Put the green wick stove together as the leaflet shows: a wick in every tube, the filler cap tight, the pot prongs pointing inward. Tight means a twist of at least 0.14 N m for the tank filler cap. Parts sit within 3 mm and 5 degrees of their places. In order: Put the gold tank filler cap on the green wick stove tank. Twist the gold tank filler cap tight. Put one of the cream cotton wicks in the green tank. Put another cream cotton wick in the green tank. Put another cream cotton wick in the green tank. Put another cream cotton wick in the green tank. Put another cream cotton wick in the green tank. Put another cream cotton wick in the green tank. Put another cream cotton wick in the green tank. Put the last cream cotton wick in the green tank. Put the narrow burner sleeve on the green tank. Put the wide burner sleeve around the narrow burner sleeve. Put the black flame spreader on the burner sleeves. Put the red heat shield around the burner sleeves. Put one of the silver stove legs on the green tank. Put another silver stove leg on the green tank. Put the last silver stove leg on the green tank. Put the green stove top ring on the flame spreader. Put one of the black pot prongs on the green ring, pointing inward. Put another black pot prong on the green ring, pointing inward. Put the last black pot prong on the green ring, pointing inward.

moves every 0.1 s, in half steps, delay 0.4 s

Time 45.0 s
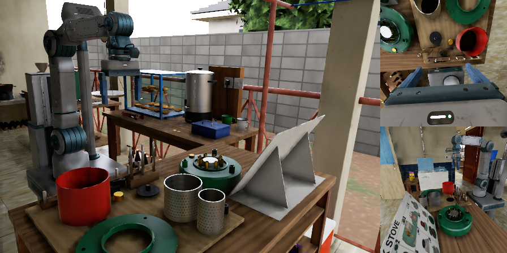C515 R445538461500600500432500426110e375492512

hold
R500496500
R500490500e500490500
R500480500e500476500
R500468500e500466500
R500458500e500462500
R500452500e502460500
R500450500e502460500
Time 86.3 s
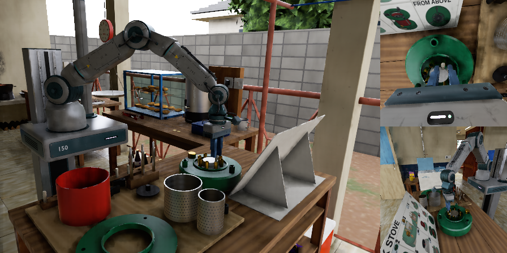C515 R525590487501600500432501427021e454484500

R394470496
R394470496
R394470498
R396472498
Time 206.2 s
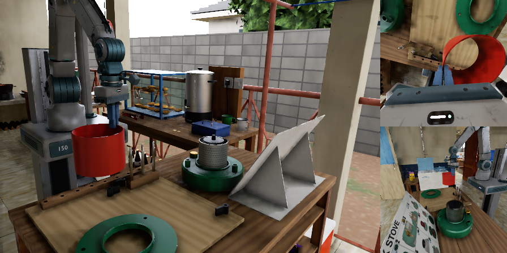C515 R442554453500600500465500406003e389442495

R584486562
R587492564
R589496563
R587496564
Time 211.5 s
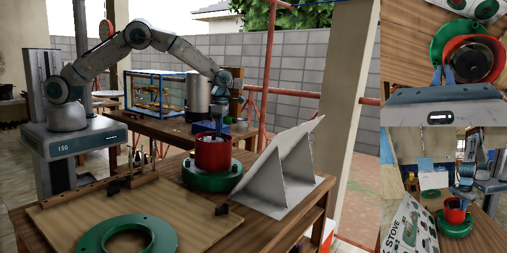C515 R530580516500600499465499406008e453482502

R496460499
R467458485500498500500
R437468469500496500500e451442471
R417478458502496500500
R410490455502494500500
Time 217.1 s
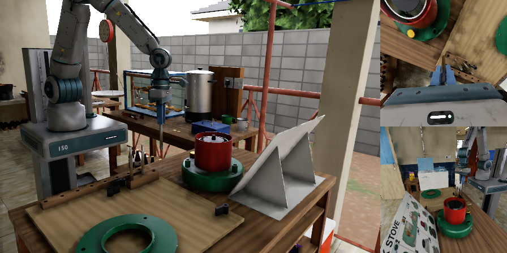C515 R475561491500600500478500403011e407447494

R581464552
R581464554
R581468554
R581474554
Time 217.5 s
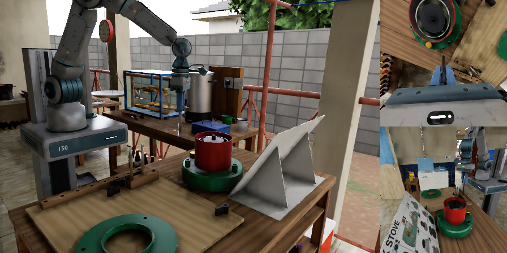C515 R493551502500600500478500403011e416451495

R579500553
R572530548
R556564536
R536586523
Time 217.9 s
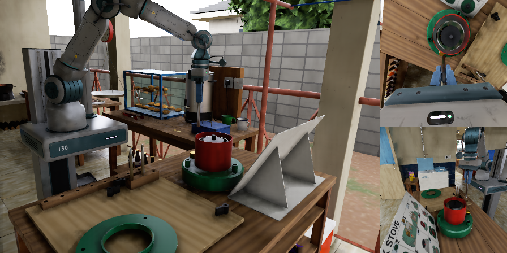C515 R511544513500600500478500403011e429458498

R516588512
R505578505
R502554502
R500532500
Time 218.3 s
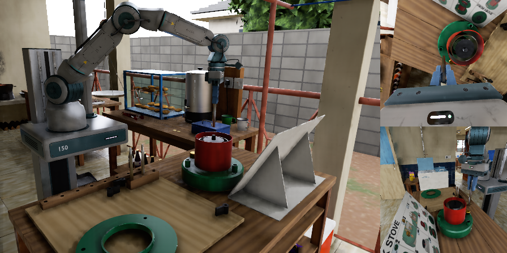C515 R526549523500600500478500403011e443470503

R498512498
hold
hold
hold
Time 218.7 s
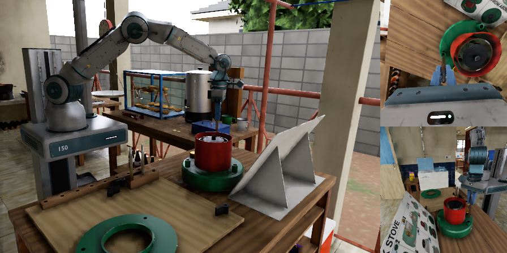C515 R529566525500600500478500403011e449477503

hold
R500514500
R502530498
R502534498
R500524500
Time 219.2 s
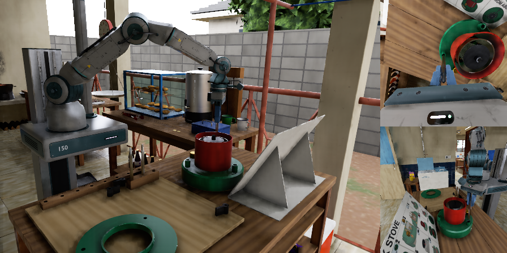C515 R529568525500600500478500403011e449477503

R498512500
hold
hold
hold
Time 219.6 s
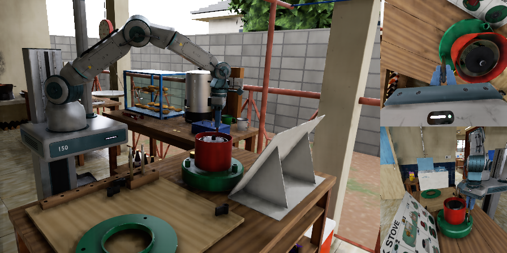C515 R529573525500600500478500403011e451479503

hold
R498512500
R498524500
R500524500
R500516500
R500510500
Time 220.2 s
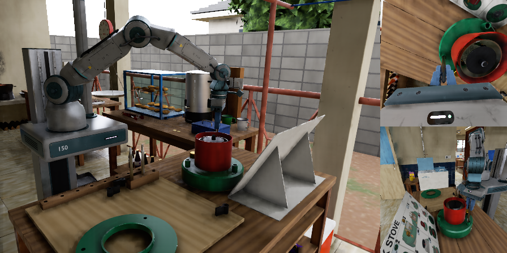C515 R529574525500600500478500403011e451480503

R500504500500500500514
R500502500500500500512
hold
hold
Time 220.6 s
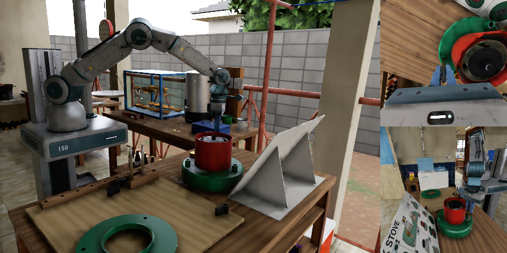C515 R529579525500600500478500403011e453482503

hold
hold
R500480500
R500458500
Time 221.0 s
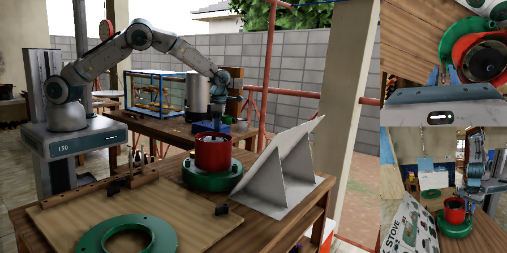C515 R529580525500600500478500403023e453482503

R500434500
R493426495e478470491
R466444475
R436472453
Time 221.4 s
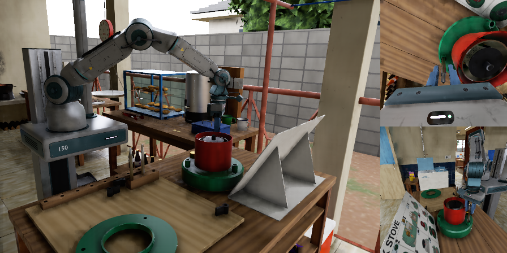C515 R529578525500600500478500403023e452482503

R418492444
R416504442
R416512442
R416512442500500502505
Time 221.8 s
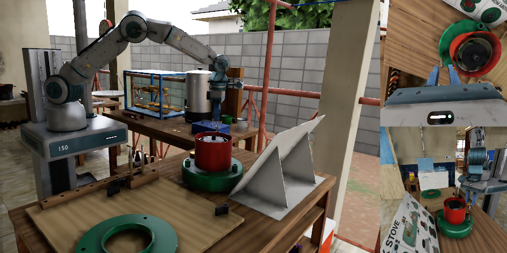C515 R526565523500600500478500403023e447474501

R416510440
R416510440
R414512440
R414512440
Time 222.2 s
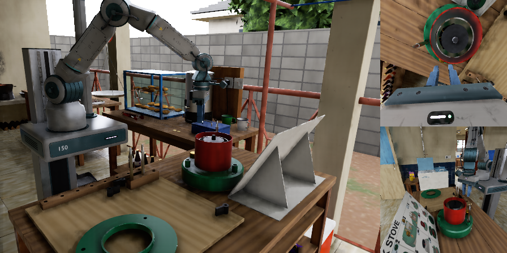C515 R508565511501600500478500403023e433462495

R416514440
R418514442500500500503
R418514442
R418514444498500500494
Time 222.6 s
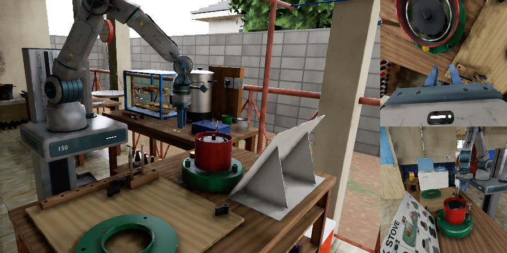C515 R490568498500600500478500403028e421455491

R428514450
R441512461
R463510473500500502500
R484506486
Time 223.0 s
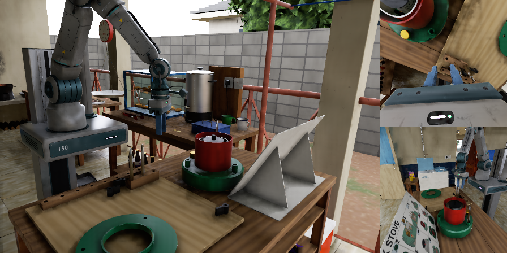C515 R471571486501600501478501402031e410449489

R495504495
hold
hold
hold
